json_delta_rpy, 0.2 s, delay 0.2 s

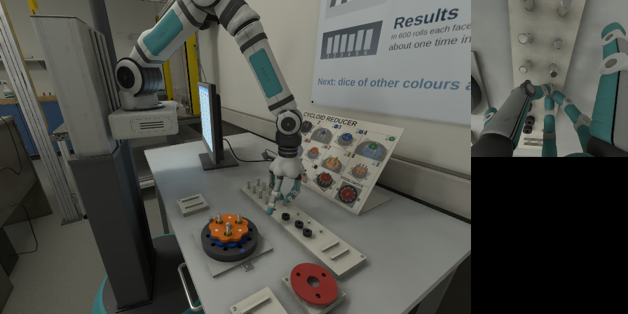R 477 -295 51, 0 0 -100, 83 -56 0, 7, tips 0 -10 146, 106 -34 135, 7 9 146, -7 10 147, -103 -33 138. Base. Camera 162 -835 436, 25 90 -37, 96 -28 -3

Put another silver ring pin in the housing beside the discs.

{"arm": {"position": {"x": -2.2, "y": -2.6, "z": 25.0}, "rotation": {"roll": 0.0, "pitch": 0.0, "yaw": 1.5}, "grip": 0.00, "index": {"index_x": -4.5, "index_y": 1.1, "index_z": 2.8}, "little": {"little_x": 1.8, "little_y": 0.4, "little_z": 1.3}}}
